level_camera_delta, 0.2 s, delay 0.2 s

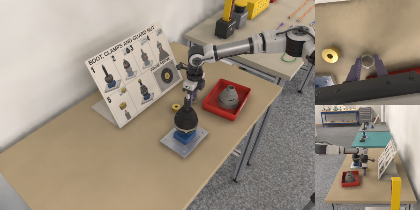R 142 816 884, 0 100 0, 54 0 84, 33. Base. Camera 1674, -1 69 72, 100 2 0

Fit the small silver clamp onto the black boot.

R500481500500500500492 B500500500
